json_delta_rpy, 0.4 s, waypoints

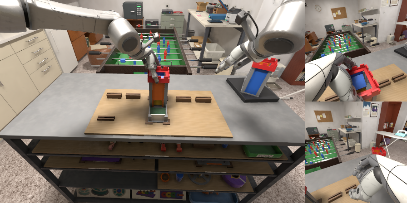R 632 -250 248, 38 43 -82, 73 -69 -3, 38, tips 14 24 134, 26 78 135, 7 78 135, -11 43 72. L 710 -20 182, -1 -44 -90, -100 2 1, 92, tips 10 2 134, 26 -105 135, 7 -105 135, -11 -46 60. Camera 142 -1 485, 78 0 -63, 0 -100 0

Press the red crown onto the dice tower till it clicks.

{"right": {"position": {"x": -0.1, "y": -0.1, "z": 0.0}, "thumb": {"thumb_x": 0.4, "thumb_y": 0.7, "thumb_z": -0.1}, "index": {"index_x": -0.5, "index_y": 0.6, "index_z": 0.0}, "middle": {"middle_x": 0.0, "middle_y": 0.6, "middle_z": 0.1}, "ring": {"ring_x": 0.0, "ring_y": 0.0, "ring_z": 0.1}}, "left": {"position": {"x": 0.0, "y": 0.0, "z": 3.8}, "grip": 1.00, "thumb": {"thumb_x": -0.9, "thumb_y": 8.5, "thumb_z": -1.0}, "index": {"index_x": -1.0, "index_y": -6.8, "index_z": 0.0}, "middle": {"middle_x": 0.0, "middle_y": -7.5, "middle_z": 0.0}, "ring": {"ring_x": 0.0, "ring_y": 2.1, "ring_z": 8.9}}}
